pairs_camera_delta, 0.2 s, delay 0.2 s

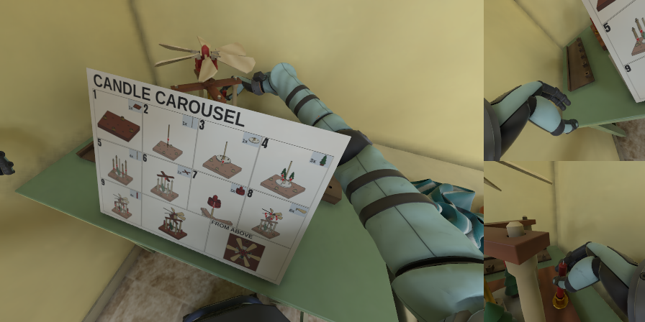R -65 -227 568, -77 57 29, -45 -80 39, 8, tips 13 27 104, 20 46 105, 5 49 106. L -420 31 271, -8 64 76, 17 77 -62, 27, tips 12 -19 104, 20 -59 105, 5 -59 105. Base. Head -14 32. Camera 392, 8 -64 -77

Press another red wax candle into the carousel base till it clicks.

R: position x=-3 y=+5 z=+6 grip=-3 thumb thumb_x=+0 thumb_y=+3 thumb_z=+0 index index_x=+0 index_y=+0 index_z=+0 middle middle_x=+0 middle_y=-2 middle_z=-1 | L: position x=+0 y=+0 z=+0 grip=+1 thumb thumb_x=+0 thumb_y=+1 thumb_z=+0 index index_x=+0 index_y=+0 index_z=+0 middle middle_x=+0 middle_y=+0 middle_z=+0 | base forward=+0 left=+0 turn_left=+0.0 | head pan=+0.1 tilt=+0.0
